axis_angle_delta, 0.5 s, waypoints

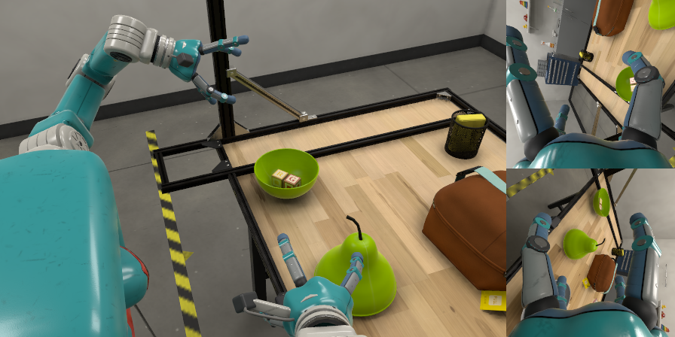R 386 -126 274, 25 81 -53, 91 -2 41, 126, tips 0 -73 123, 72 0 123, 0 72 123, -72 0 123. L 407 330 368, 89 -21 -42, -36 -87 -33, 112, tips 0 62 124, 96 0 108, 0 -63 124, -96 0 108. Camera 225 -462 780, 20 75 -63, 95 -30 -5

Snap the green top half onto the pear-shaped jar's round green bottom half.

right position: 0.0 0.0 0.0
left position: 2.0 -5.3 -2.4; rotation: -0.19 0.98 0.05 5.8; gripper: 9.0; thumb: 0.0 -0.9 0.1; index: -0.2 0.0 0.2; middle: 0.0 1.9 -0.1; ring: 0.2 0.0 0.2
